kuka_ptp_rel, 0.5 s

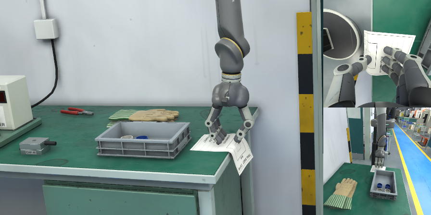R joints -1 62 7 120 43 -12 -32, 466 57 849, 10 0 -100, 100 -1 10, 30, tips 0 -28 176, 30 26 178, 0 26 179, -30 26 178. Torso joints 986. Camera 54 1615 1418, 36 -89 -27, -93 -35 -10

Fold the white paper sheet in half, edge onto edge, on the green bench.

PTP_REL {A1 -14.70, A2 -0.36, A3 -16.08, A4 -7.73, A5 -2.53, A6 25.39, A7 -2.86}
GRIP(29.5)
SET_middle({middle_x 0.0, middle_y 0.2, middle_z -1.1})
